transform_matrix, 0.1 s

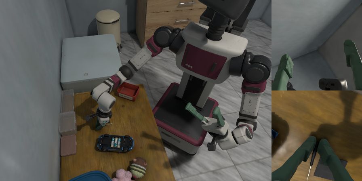R 503 -340 15, 25 -19 -95, -61 -79 0, 6. L 389 87 383, 18 -66 73, 22 75 62, 100. Camera 827 76 909, -56 -33 -76, -53 84 3
right matrix: 0.750 -0.613 0.248 0.503 -0.582 -0.790 -0.193 -0.340 0.314 0.000 -0.949 0.015; gripper: 0.006
left matrix: 0.959 0.222 0.177 0.389 -0.052 0.751 -0.658 0.087 -0.279 0.622 0.732 0.383; gripper: 0.100

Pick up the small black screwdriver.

right matrix: 0.750 -0.613 0.247 0.503 -0.583 -0.790 -0.192 -0.341 0.312 0.000 -0.950 0.013; gripper: 0.007
left matrix: 0.959 0.222 0.178 0.390 -0.052 0.751 -0.659 0.087 -0.280 0.622 0.731 0.383
